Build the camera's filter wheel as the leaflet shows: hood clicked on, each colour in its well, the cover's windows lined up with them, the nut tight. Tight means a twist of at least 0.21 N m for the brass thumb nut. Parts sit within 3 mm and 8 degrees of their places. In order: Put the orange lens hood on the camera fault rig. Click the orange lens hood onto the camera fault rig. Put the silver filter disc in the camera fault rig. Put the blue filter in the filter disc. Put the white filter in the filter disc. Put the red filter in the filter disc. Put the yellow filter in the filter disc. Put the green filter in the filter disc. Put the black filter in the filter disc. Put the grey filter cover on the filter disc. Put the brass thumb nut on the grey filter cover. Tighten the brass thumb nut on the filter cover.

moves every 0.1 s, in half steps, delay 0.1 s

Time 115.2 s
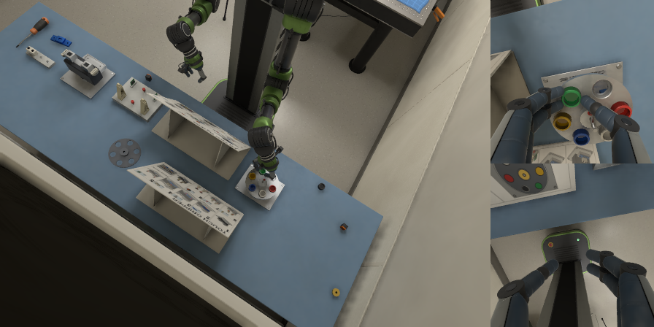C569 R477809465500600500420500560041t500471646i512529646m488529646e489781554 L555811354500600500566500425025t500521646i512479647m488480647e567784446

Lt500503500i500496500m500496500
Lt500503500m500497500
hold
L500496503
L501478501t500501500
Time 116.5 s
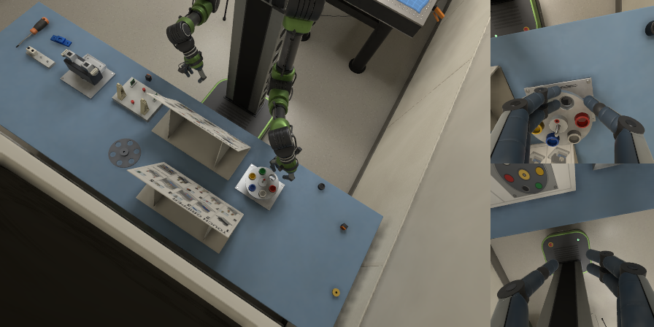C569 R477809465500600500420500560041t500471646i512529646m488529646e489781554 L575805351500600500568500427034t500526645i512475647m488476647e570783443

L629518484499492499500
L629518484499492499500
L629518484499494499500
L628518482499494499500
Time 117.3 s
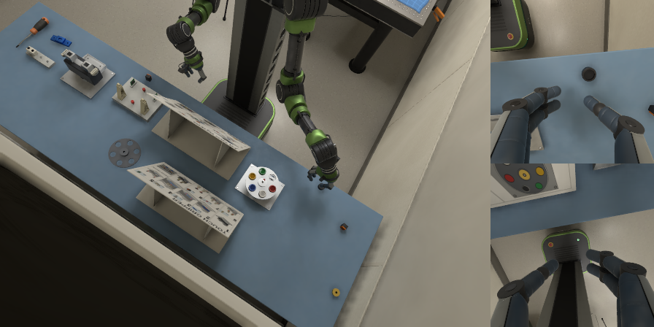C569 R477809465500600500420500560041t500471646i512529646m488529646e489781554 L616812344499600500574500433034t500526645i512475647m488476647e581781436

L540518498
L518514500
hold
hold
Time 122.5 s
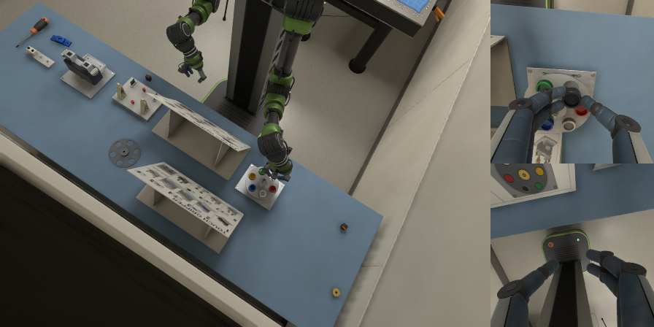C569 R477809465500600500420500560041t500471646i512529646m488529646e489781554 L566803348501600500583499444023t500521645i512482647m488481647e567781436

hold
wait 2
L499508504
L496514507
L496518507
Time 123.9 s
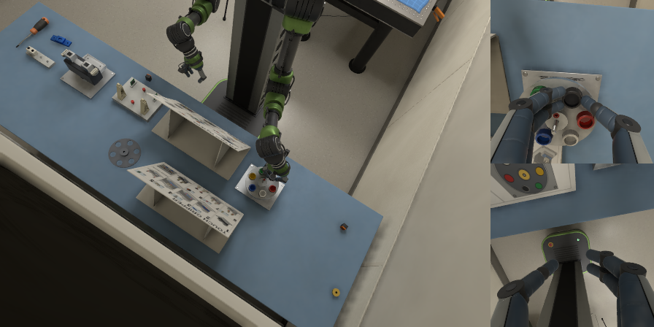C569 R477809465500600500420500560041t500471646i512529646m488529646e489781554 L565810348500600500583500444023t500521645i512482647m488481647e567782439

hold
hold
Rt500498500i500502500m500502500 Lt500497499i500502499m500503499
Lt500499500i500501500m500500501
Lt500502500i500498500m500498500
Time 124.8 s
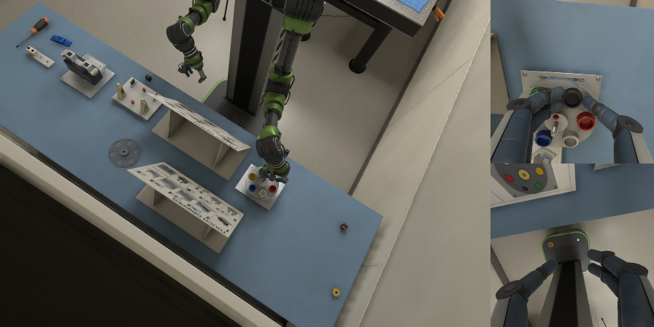C569 R477809465500600500420500560045t500469646i512530646m488530646e489781554 L565811348500600500583500444028t500524645i512480646m488480646e567782439

hold
R500486500 L500486500t500502500i500497501
R497464497499502501500 L500462500m500498501
R482444481495506503500 L489438485500506500500t500499500i500498500m500498501
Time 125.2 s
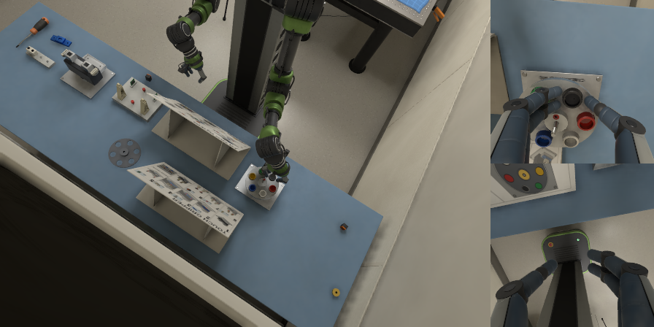C569 R477809465500600500420500560045t500469646i512530646m488530646e489781554 L565811348500600500583500444033t500527645i512477646m488476646e567782439

R455434457489512506500 L472424459500518500500m500499500
R430434438485520508500 L452426428500528500500i500500499m500501499
R412436427481524510500 L436442403500534500500m500501500
R404440428479526511500 L427458393500536500500
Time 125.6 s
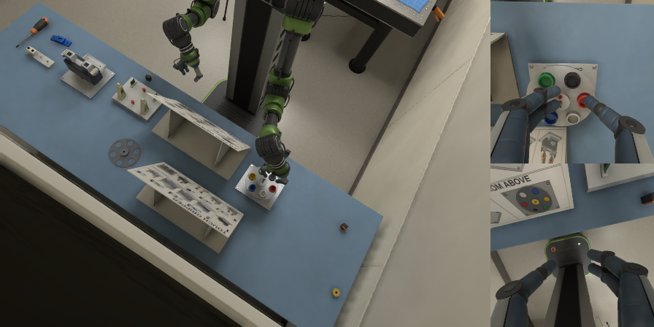C569 R471800460497600495424501565045t500469646i512530646m488530646e487783545 L562800343500600500579500438035t500526645i512475647m488474647e565779431

R397440433480528514500 L424470387499538501500
R394440438478528515500 L424474387499538501500
R392440444478528515500 L424476387499538501500
R390442446481526515500 L428478394499534501500
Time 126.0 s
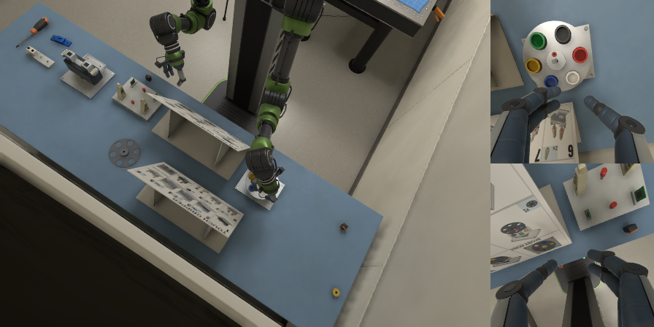C569 R457791449491599486433504574045t500469646i512530646m488530646e483786531 L551795327500600501566500425034t500526645i512475646m488475647e559770416

R389444444484524512500 L435480405499532501500
R387448440488524511500 L447484424499526501500
R387452435489522509500 L461488444499518501500
R389458429492520506500 L477492466497512500500
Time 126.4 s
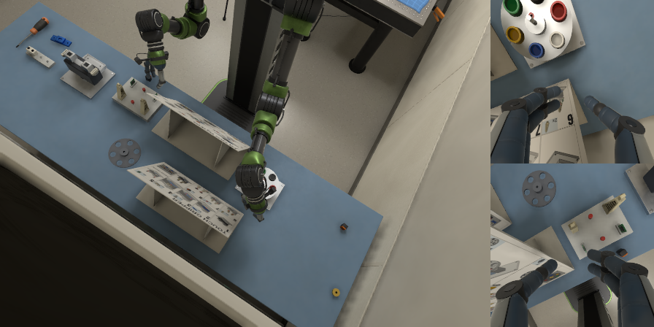C569 R437781437480595478445508583045t500469646i512530646m488530646e475786518 L539792308500600501549501413034t500526645i512475646m488475647e554759403

R392462423495516503500 L488494484
R400468414499514499500
R406472404502512494500
R418478393505510491500
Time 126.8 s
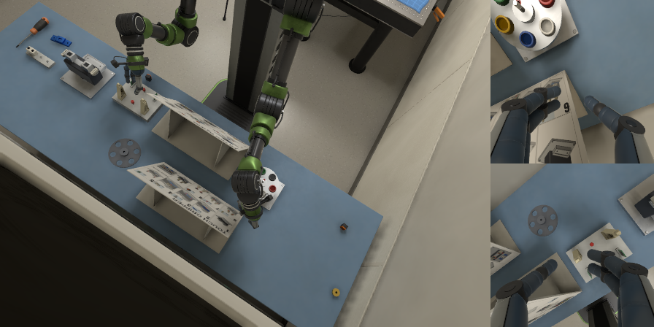C569 R421775426476594477453509588045t500469646i512530646m488530646e463782503 L536791303500600500544500410034t500526645i512475646m488475647e552756399

R431484382509506487500
R447488373512502484500
R464488366516500479500
R479490364517500478500
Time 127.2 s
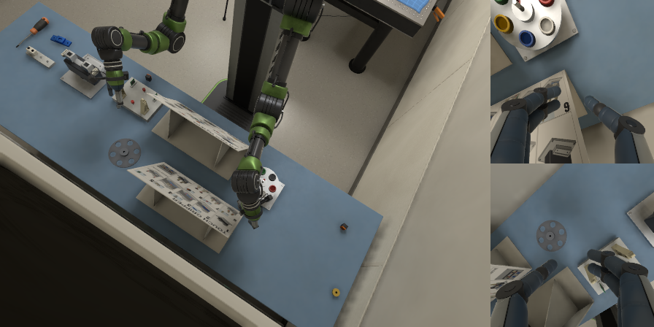C569 R407772409481596482458508591045t500469646i512530646m488530646e450772486 L536791303500600500544500410034t500526645i512475646m488475647e552756400

R492498364520498478500
R500524377519498479500
R505562398515498484500
R506598427509498487500
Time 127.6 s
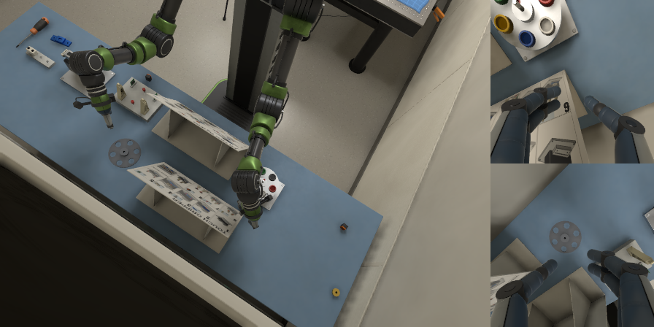C569 R403772384495600495459503591045t500469646i512530646m488530646e442756468 L536791303500600500544500410034t500526645i512475646m488475647e552756400

R506622454
R507634477501500496500
R507640495
R507634507500500500500
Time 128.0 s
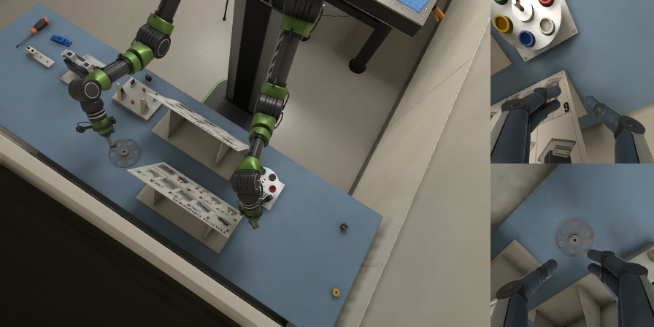C569 R404789374501600500458501591045t500469646i512530646m488530646e441751463 L536791303500600500544500410034t500526645i512475646m488475647e553756400

R507622514500500503500
R505598515
R505574515
R504548511 L500498503
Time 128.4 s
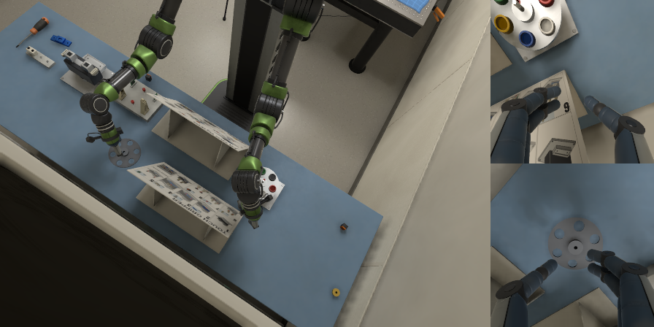C569 R405808374501600500459500591045t500469646i512530646m488530646e443754465 L536791303500600500544500410034t500526645i512475646m488475647e553756400

R502524507
hold
hold
hold
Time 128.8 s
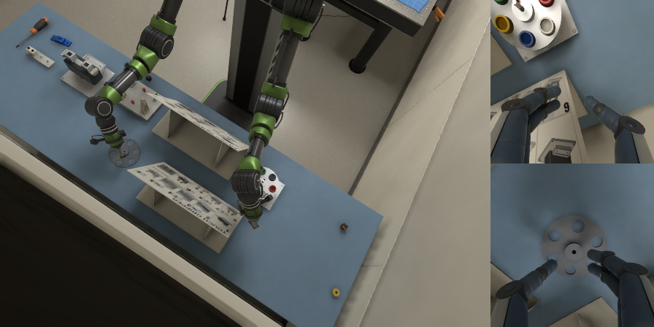C569 R405816376500600500459500591045t500469646i512530646m488530646e443756466 L536791303500600500544500410034t500526645i512475646m488475647e553756400

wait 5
R502498504
hold
hold
hold
R499512504500502500500
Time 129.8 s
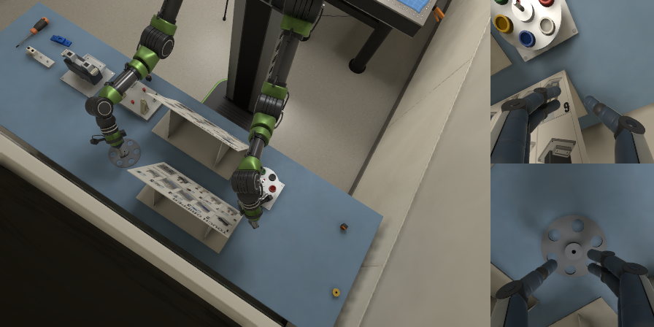C569 R405816376500600500459500591045t500469646i512530646m488530646e443756466 L536791303500600500544500410034t500526645i512475646m488475647e552756400

R499528507
R499534507
R500532506
R500530503
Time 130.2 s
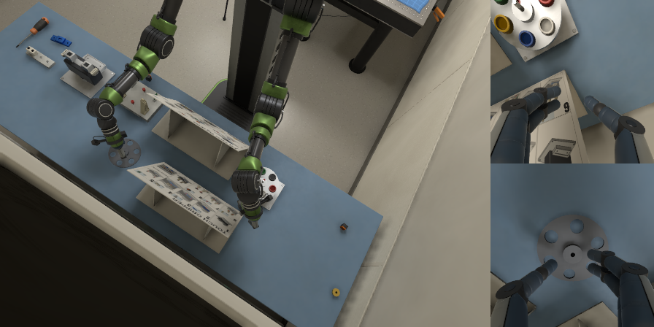C569 R405820376500600500459500591045t500469646i512530646m488530646e443756466 L536791303500600500544500410034t500526645i512475646m488475647e552756400

R500530503
R500528503
R500524503
R500516503
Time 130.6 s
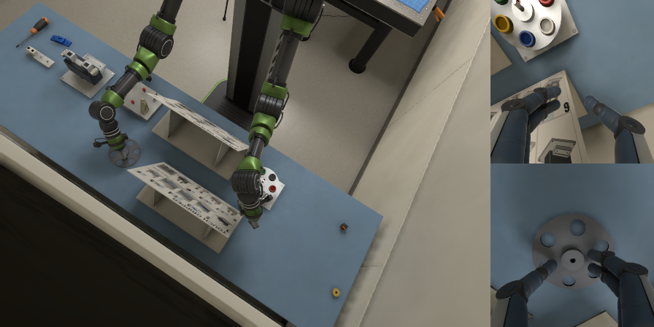C569 R405825376500600500459500591045t500469646i512530646m488530646e443755466 L536791303500600500544500410034t500526645i512475646m488475647e552756400

hold
hold
hold
Rt500504500i500496500m500496500
Rt500505500
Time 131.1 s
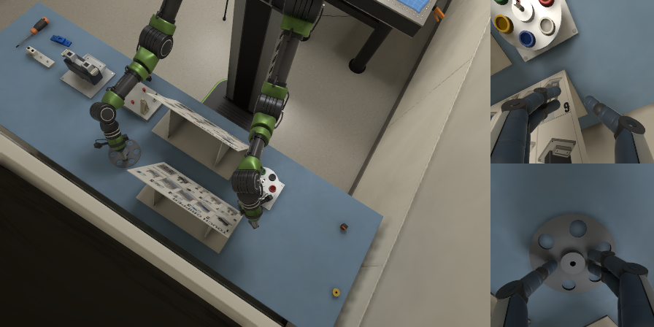C569 R405827376500600500459500591045t500469646i512530646m488530646e443755465 L536791303500600500544500410034t500526645i512475646m488475647e553756400

Rt500505500i500495500m500495500
Rt500505500i500496500m500496500
Rt500505500i500496500m500496500
Rt500505500i500496500m500496500
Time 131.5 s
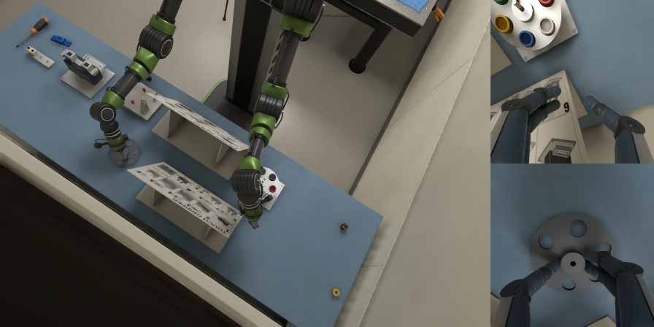C569 R405827376500600500459500591033t500475646i512525646m488525646e443755465 L536791303500600500544500410034t500526645i512475646m488475647e553756400

Rt500501500i500496500m500496500
Rt500503499i500498500m500498500
Rt500509497i500494498m500494498
Rt500515495i500490497m500490497
R502496504t500516495i500489497m500489497
R502474504t500515495i500489497m500489497
R499448507
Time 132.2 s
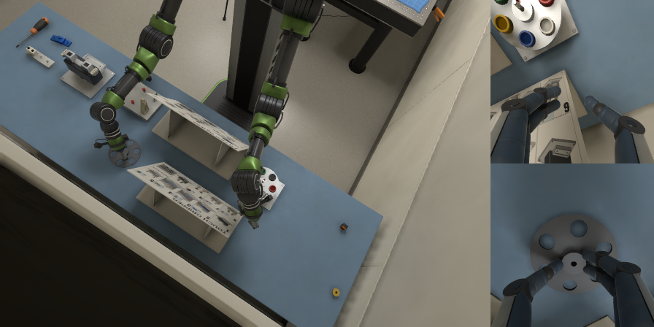C569 R405827376500600500459500591028t500478645i512523646m488523646e443755465 L536791303500600500544500410034t500526645i512475646m488475647e552756400

R494418522500504500500
R485398541500508500500
R480386559500510500500
R476382569500510500500
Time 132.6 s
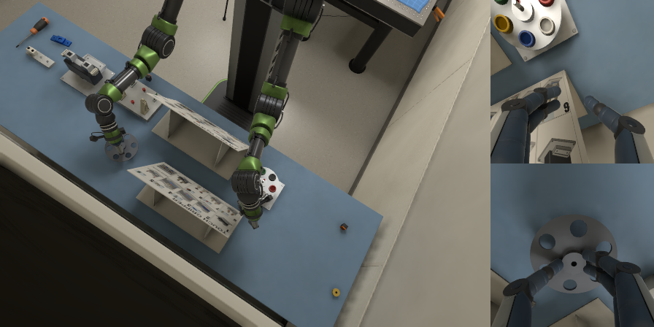C569 R404814380500600500462500592028t500478645i512523646m488523646e444758469 L536791303500600500544500410034t500526645i512475646m488475647e552756400

R475384574501510499500
R473384575501510499500
R472386577501510499500
R472386577503512500500
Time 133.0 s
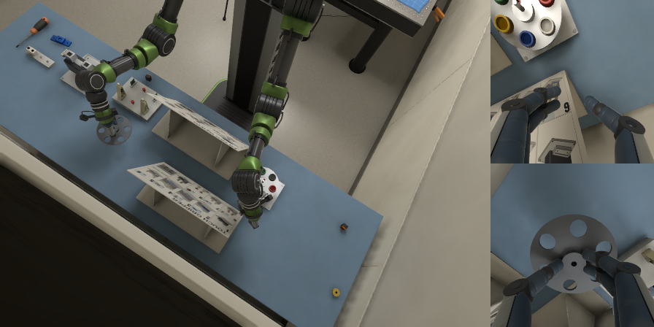C569 R399795391500600499467501594028t500478645i512523646m488523646e443763475 L536791303500600500544500410034t500526645i512475646m488475647e553756400

R472386577503512500500
R473388575503510500500
R476398567501508499500
R481414558501508499500
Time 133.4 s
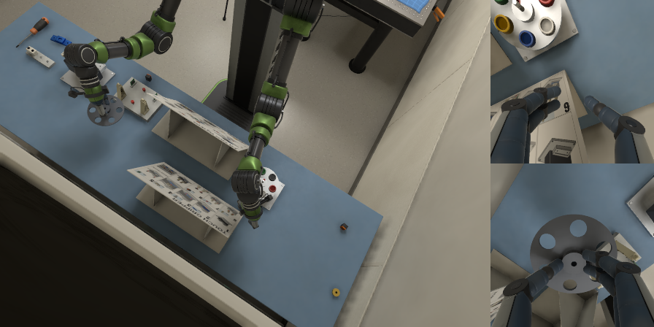C569 R395777403499600500473500596028t500478645i512523646m488523646e440763478 L536791303500600500544500410034t500526645i512475646m488475647e552756400

R484434545
R488452532
R494472519500502500500
hold
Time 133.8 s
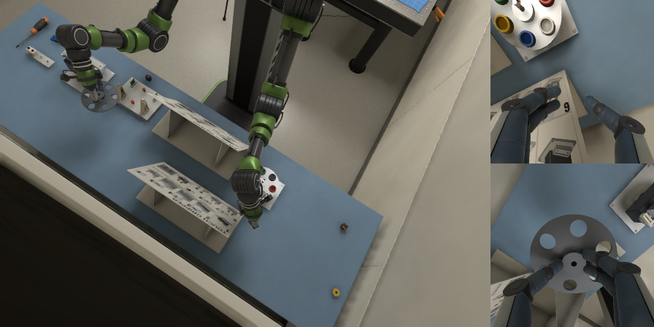C569 R392767410500600500476500597028t500478645i512523646m488523646e436762479 L536791303500600500544500410034t500526645i512475646m488475647e552756400

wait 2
R500498503
hold
Ri500488496m500488496 B500502500
B500507500
